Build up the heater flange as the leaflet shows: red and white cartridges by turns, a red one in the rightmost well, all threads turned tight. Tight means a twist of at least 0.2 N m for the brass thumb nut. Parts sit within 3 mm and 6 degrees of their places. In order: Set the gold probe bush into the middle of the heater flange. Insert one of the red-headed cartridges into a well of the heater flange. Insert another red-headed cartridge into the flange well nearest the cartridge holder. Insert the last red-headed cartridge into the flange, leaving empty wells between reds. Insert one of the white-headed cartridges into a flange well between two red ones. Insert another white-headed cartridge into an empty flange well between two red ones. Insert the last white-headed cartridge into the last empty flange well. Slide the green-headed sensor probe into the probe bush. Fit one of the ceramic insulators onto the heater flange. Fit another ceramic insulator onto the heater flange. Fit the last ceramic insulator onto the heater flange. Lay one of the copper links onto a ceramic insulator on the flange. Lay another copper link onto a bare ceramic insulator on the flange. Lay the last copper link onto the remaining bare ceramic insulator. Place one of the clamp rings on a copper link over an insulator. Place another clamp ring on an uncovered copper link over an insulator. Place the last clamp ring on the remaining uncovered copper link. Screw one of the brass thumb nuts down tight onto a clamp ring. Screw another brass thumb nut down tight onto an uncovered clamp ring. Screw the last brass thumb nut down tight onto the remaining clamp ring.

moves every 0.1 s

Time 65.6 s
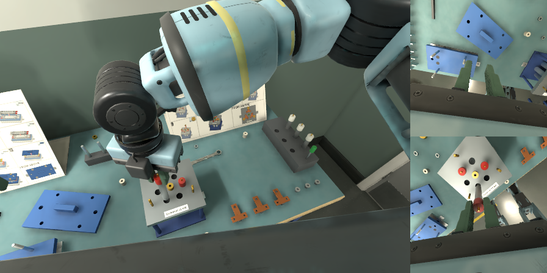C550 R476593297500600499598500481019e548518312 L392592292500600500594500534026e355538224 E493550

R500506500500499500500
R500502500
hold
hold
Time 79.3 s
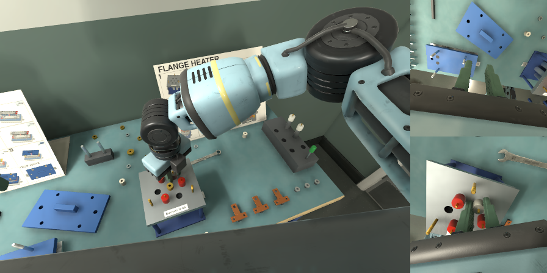C550 R478620314499600500565501576019e549534315 L392592292500600500594500534026e355538224 E493550

R501500499
hold
R501499499
hold
hold
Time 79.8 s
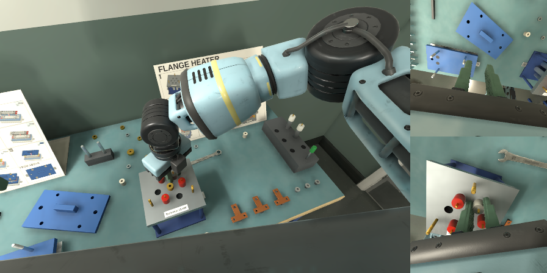C550 R478620314499600500565501576019e549534315 L392592292500600500594500534026e355538224 E493550

R501499499500500499510
R501499499500500499506
hold
hold
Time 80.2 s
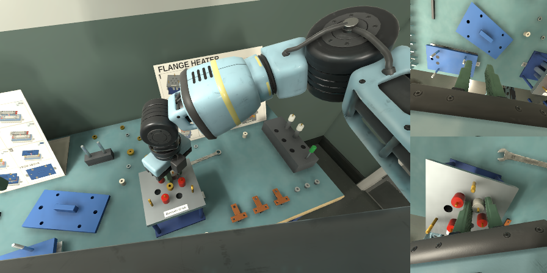C550 R479620314499600500565500576025e549534315 L392592292500600501594500534026e355538224 E493550

R500491500
R500475500
R510467505500501500500
R527472513500503500500e529480500
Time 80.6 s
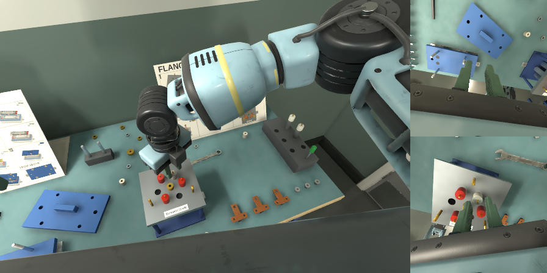C550 R479613314499600500565500576025e552529315 L392592292500600500594500534026e355538224 E493550

R542483521499505500500e541485500
R552494526499507500500e549494499
R556502527500507500500e550500497
R558505528500508499500e550502494
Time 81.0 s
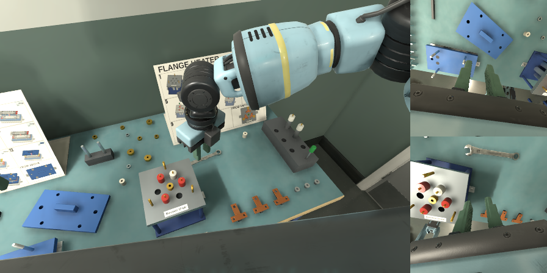C550 R501607325499600500572501569025e572525314 L392592292500600500594500534026e355538224 E493550

R558506528500509499500e547503492
R557506528500509500500e544504490
R557506528500509500500e542505488
R556505528500510499500e537505486
